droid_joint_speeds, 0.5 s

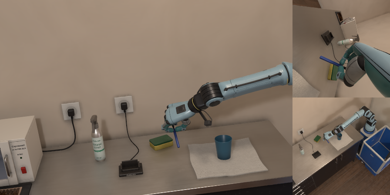R joints -91 27 4 69 -42 40 11, 339 851 128, 56 12 -82, -6 99 11, 0, tips 21 42 127, 23 65 130, 8 54 75, -12 51 67, -26 50 61. Camera -1280 1008 921, 93 -3 -36, -7 -99 -10

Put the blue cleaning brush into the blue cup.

[-0.25, -0.38, 0.09, 0.53, -0.93, 0.28, 0.40, 1.00, 0.000, 0.000, 0.000, 0.000, 0.000, 0.000, 0.000, 0.000, 0.000, 0.000, 0.000, 0.000, 0.000, 0.000, 0.000]
